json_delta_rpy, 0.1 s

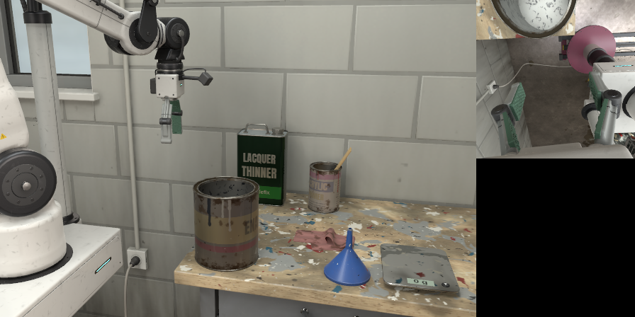R 230 334 1237, -1 0 -100, 12 -99 -1, 91. Base. Camera 669 -726 1501, -24 93 -27, 97 25 0

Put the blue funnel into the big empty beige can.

{"arm": {"position": {"x": 24.1, "y": 0.9, "z": -7.1}, "rotation": {"roll": 0.0, "pitch": 0.0, "yaw": 1.2}, "grip": 0.63}}
